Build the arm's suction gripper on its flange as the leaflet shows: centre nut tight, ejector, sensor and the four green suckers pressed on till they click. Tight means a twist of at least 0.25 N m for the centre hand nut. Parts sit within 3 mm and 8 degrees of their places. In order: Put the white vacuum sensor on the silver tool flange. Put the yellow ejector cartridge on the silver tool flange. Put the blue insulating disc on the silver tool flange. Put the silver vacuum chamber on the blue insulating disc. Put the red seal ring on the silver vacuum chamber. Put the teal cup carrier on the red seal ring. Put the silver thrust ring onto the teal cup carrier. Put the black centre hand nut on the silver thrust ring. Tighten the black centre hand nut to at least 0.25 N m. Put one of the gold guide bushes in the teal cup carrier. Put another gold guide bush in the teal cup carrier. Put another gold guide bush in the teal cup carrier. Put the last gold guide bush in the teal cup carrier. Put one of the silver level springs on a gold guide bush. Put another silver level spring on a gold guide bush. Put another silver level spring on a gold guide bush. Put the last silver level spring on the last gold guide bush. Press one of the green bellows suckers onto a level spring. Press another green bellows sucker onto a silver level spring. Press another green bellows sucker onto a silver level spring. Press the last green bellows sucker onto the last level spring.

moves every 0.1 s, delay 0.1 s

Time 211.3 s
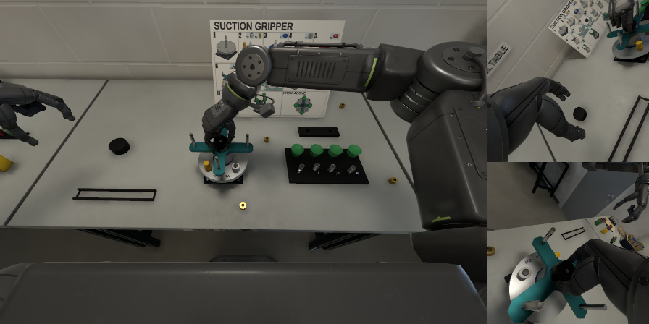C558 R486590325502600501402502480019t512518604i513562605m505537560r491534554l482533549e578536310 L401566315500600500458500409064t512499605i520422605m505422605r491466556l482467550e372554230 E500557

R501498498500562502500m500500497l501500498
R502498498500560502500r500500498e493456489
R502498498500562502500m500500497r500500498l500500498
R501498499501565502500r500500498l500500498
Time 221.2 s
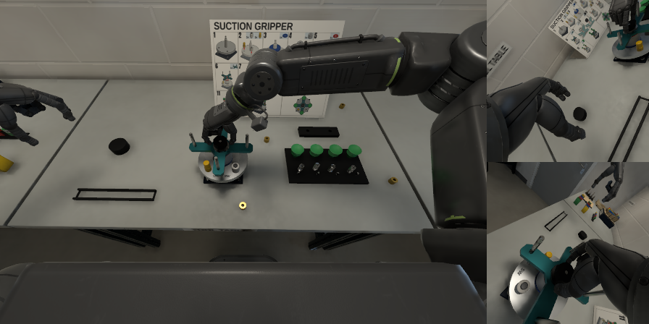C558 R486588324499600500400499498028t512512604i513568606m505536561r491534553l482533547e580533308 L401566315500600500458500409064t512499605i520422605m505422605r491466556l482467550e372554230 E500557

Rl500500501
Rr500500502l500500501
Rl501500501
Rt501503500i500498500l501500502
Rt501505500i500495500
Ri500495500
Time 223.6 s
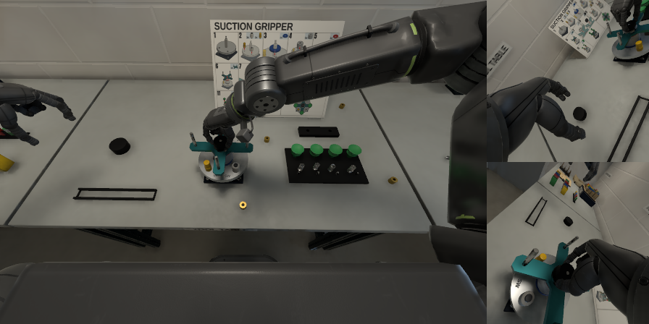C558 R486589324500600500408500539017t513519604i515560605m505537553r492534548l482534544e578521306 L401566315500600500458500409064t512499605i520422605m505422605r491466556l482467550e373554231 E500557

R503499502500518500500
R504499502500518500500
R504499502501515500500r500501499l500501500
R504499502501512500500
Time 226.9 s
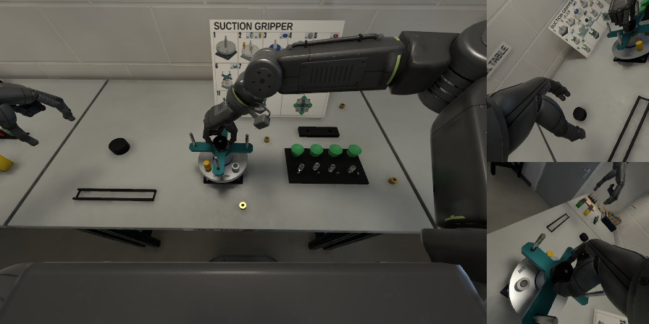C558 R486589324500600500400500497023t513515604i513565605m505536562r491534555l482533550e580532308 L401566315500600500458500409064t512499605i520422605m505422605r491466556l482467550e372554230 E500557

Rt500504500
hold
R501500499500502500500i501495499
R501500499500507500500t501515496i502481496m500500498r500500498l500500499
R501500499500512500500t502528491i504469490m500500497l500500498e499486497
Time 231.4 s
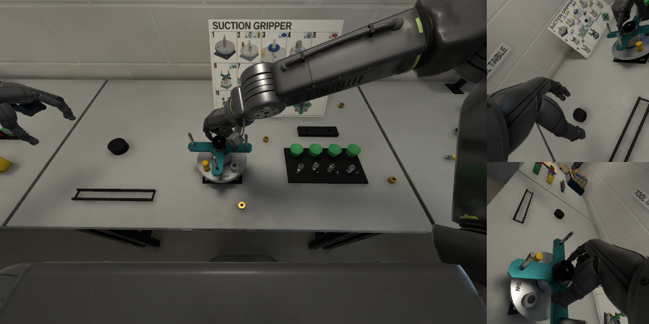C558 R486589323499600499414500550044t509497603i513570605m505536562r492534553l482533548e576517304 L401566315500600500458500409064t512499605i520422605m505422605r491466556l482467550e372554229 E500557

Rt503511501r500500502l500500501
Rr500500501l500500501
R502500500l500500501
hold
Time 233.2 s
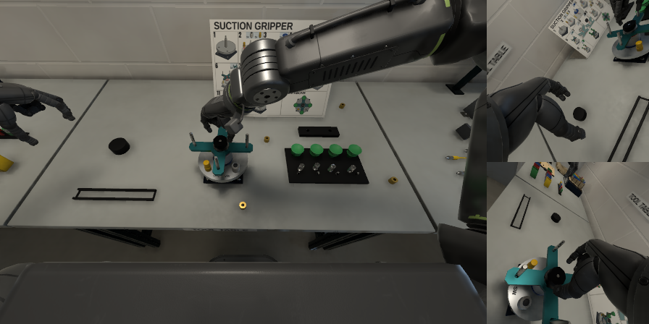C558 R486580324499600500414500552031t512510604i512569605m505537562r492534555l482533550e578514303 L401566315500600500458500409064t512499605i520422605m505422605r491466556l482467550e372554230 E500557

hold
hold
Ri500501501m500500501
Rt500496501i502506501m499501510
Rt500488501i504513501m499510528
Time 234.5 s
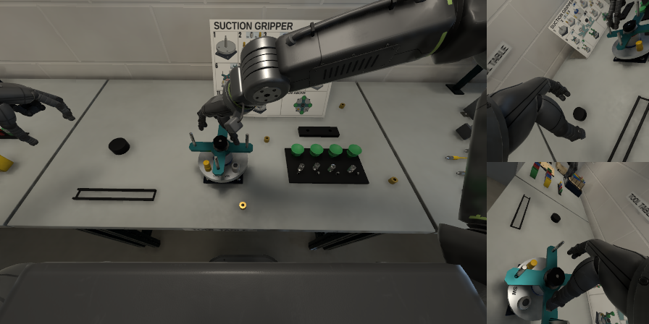C558 R486580324500600500414500551081t513490603i520587605m505588605r492534555l482533550e578513302 L401566315500600500458500409064t512499605i520422605m505422605r491466556l482467550e372554230 E500557

R501462499500491500500t499513501i500486501
R501446499500486500500t499513500i500488500m500489500e509492492
R502437496500483500500t500512500i500488500m500488500e510493492
R504434491500480501500t500513500i500489500m500488500e509495493
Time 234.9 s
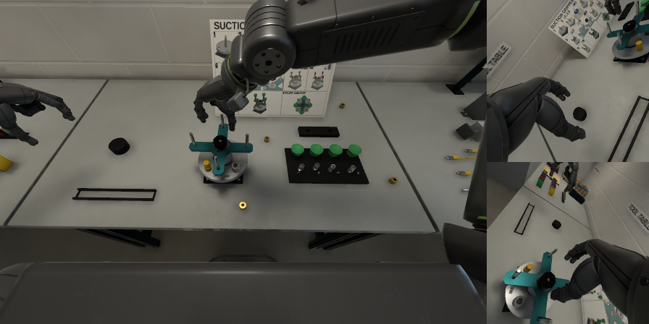C558 R486565324500600500408500540052t512506604i520569606m505572605r492534555l482533550e580511300 L401566315500600500458500409064t512499605i520422605m505422605r491466556l482467550e372554230 E500557

R510447479500479501500t500507500i500495500m500495500
R517469463500478500500t500504500i500497500m500495500
R522498453500477500500t500503500
R523525453500477500500t501500500m500499500
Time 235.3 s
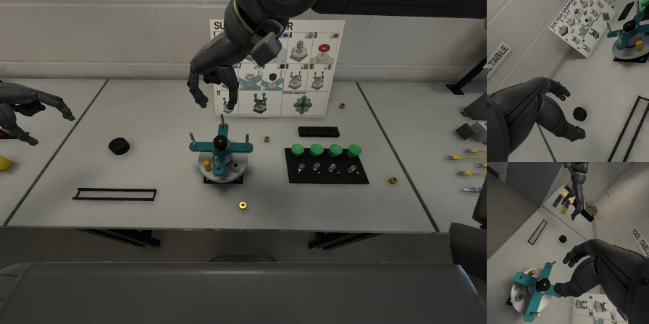C558 R490553315499600500401499517037t513514604i520562606m505563605r492534555l482533550e587512298 L401566315500600500458500409064t512499605i520422605m505422605r491466556l482467550e372554230 E500557

R521544458499476500500t501508499i500495499m500496499r500500499l501500499e521529503
R517556464499476500500t500502500i500500499m500499500r500500501l501500500
R515562468499476499500t500506499i500498499m500497499r500499500l500500499
R514564470500477499500t499498500i500503500m500501500r500500501l500500501
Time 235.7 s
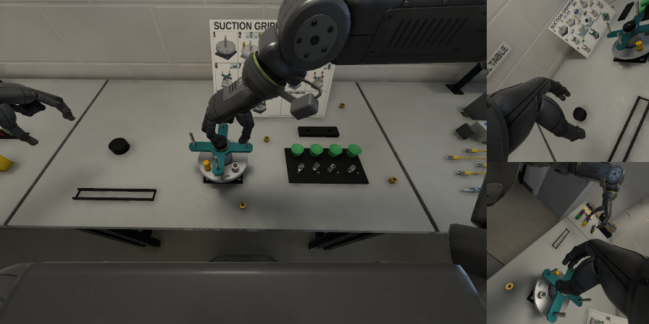C558 R495569303499600500400500490030t513518604i520560605m505561605r492534555l482533550e592522299 L401566315500600500458500409064t512499605i520422605m505422605r491466556l482467550e372554230 E500557

R513564471500478500500i500502501l500500501e505538509
R512564473499478500500m500501501l500500501e503537509
R511565477499479500500
R508566483500480500500l500500499
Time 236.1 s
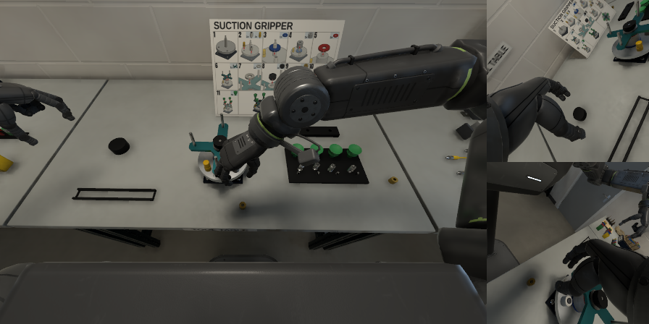C558 R499590295500600500406500466033t512516604i520562606m505562605r492534556l482533551e594534302 L401566315500600500458500409064t512499605i520422605m505422605r491466556l482467550e372554230 E500557

R505562489500483500500
R503552494500487500500
R502539497500491500500
R502525498
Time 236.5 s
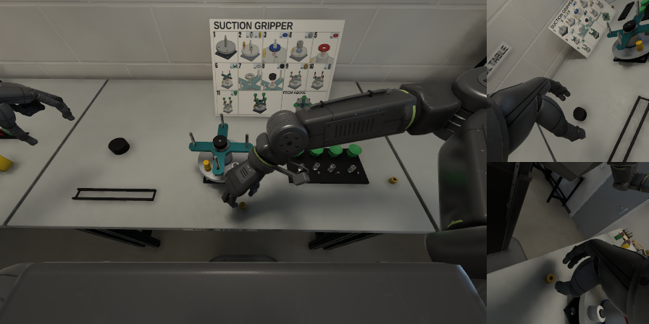C558 R500608292500600499413499451034t512516604i520562606m505562605r492534556l482533550e592546305 L401566315500600500458500409064t512499605i520422605m505422605r491466556l482467550e372554230 E500557

R501514498e496504503
R501507498e498501501
R501503499
hold
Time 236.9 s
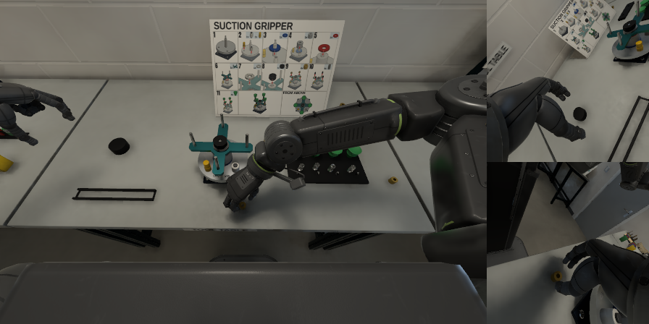C558 R500612292500600500414500450034t512516604i520562606m505562605r492534556l482533550e591548305 L401566315500600500458500409064t512499605i520422605m505422605r491466556l482467550e372554230 E500557

hold
hold
R501507499
R501514499
R501518499
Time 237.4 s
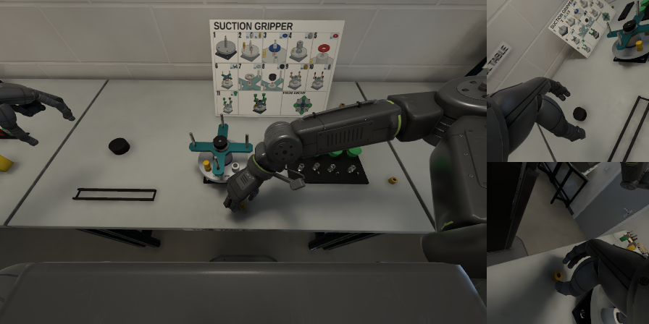C558 R500613292500600500414500450034t512516604i520562606m505562605r492534556l482533550e591549305 L401566315500600500458500409064t512499605i520422605m505422605r491466556l482467550e372554230 E500557

R501517499
R501511499501500500500
hold
hold
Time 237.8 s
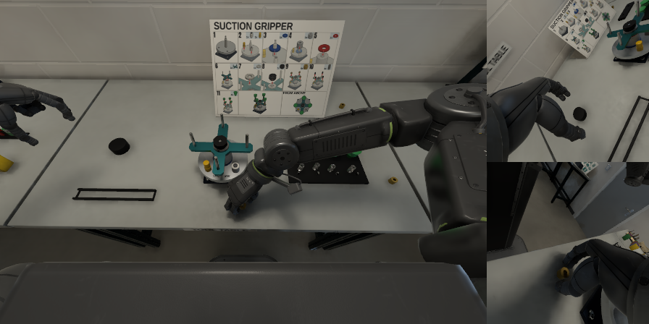C558 R500618292500600500414500450034t512516604i520562606m505562605r492534556l482533550e590552305 L401566315500600500458500409064t512499605i520422605m505422605r491466556l482467550e372554230 E500557

hold
hold
Rt500504501i500494500m500495500
hold
Rt500505500i500494500m500495500
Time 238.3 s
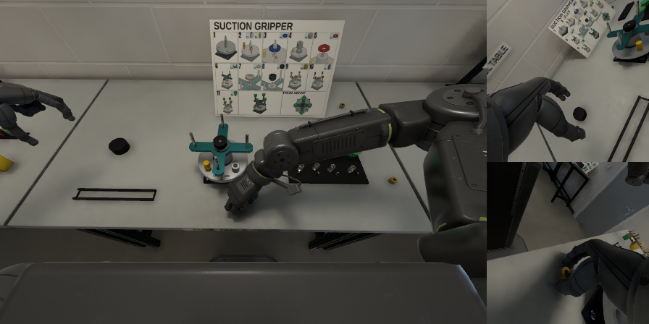C558 R501618292500600500414500450030t512518605i520560606m505560605r492534556l482533550e590552306 L401566315500600500458500409064t512499605i520422605m505422605r491466556l482467550e372554230 E500557

Rt500506500i500494500m500495500
Rt500506500i500494500m500495500
Rt500505500i500494500m500494500
Rt500505500i500494500m500494500
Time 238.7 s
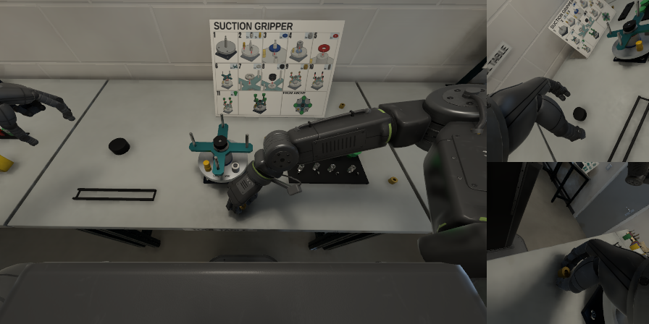C558 R501618292500600500414500450016t513524605i520552606m505553606r492534556l482533550e590552306 L401566315500600500458500409064t512499605i520422605m505422605r491466556l482467550e372554230 E500557

Rt500502500i500494500m500494500
Rt500505499i500498499m500498499r500500499
Rt501510497i499497498m500497498r500500498l500500498
R501498499r500500497l501500498
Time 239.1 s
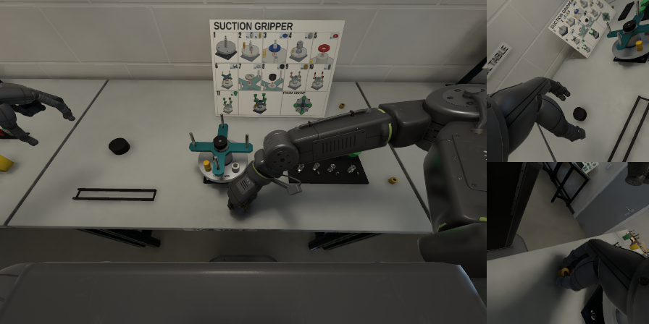C558 R501618292500600500414500450013t513525605i520549606m505550606r492534555l482533550e590552306 L401566315500600500458500409064t512499605i520422605m505422605r491466556l482467550e372554230 E500557

R501494499t501511497i499495499m500495498
R501486499m500494498r500500498l501500498
R501477499500501500500t500509498r500500498
R500464500500503500500e504478498 Le500499501
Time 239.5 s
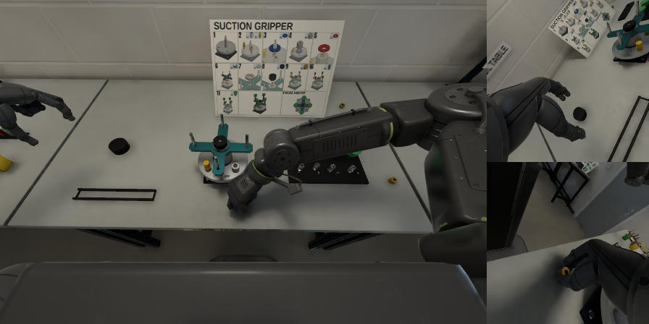C558 R501616292500600500413500450011t513526605i520549606m506551606r492534553l483533547e591550305 L401566315500600500458500409064t512499605i520422605m505422605r491466556l482467550e372554230 E500557

R500450501500505500500r500500498l500500498e507468496
R499440504500507500500
R498435510500508500500t501510497i499495498r500500498
R496435517500509500500
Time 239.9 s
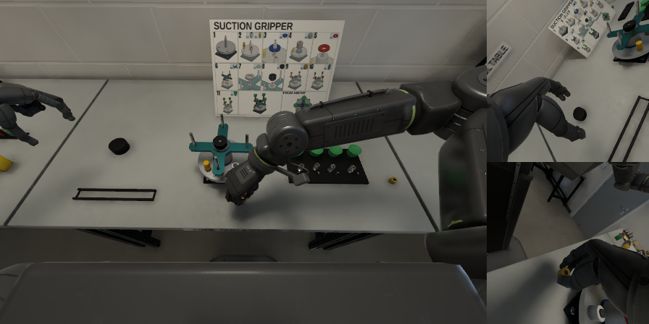C558 R500600293500600501411500455011t513526605i520549606m506551606r492534551l482533545e593540304 L401566315500600500458500409064t512499605i520422605m505422605r491466556l482467550e372554230 E500557

R494435523500510500500e499469495
R493435526499510500500e496470496
R492435527499510500500e493469496
R492436529500510500500
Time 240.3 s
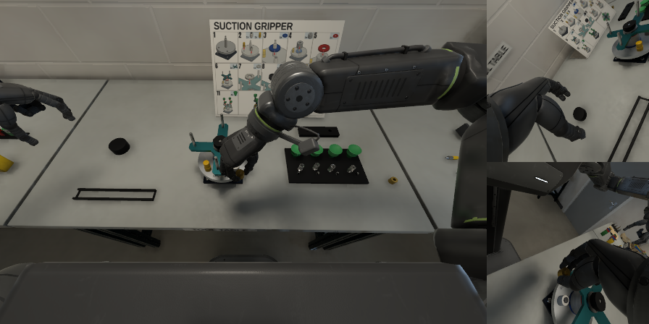C558 R498579301500600500406500465011t513526605i521549606m506551606r492534550l482533545e592530302 L401566315500600500458500409064t512499605i520422605m505422605r491466556l482467550e372554230 E500557

R491438532500510500500
R490444538500511500500
R488453546500510500500
R485466554501510501500e473487508
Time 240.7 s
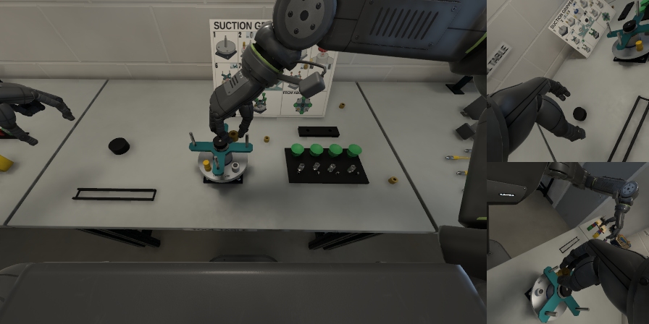C558 R495560312501600500403501476011t513526605i521549606m506551606r492534550l482533545e587522303 L401566315500600500458500409064t512499605i520422605m505422605r491466556l482467550e372554230 E500557

R483478560501510501500e468492511
R483494562501511500500e467499513
R484510561501510500500e467508515
R487528550501510500500e475516514
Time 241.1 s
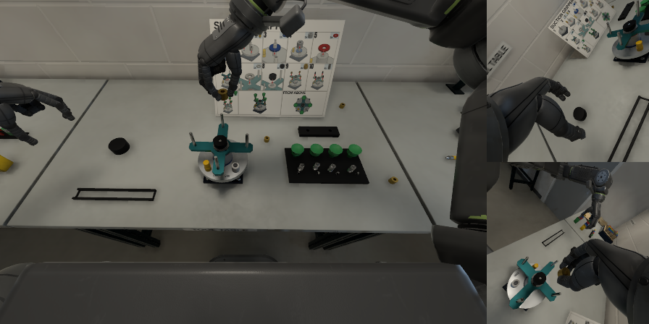C558 R489553331500600499401500487011t513526605i521549606m506551606r492534550l482533545e577521306 L401566315500600500458500409064t512499605i520422605m505422605r491466556l482467550e372554230 E500557

R492546531501509500500e488521511
R497554514501508500500e499522507
R500551504501506500500e504519504
R501540500
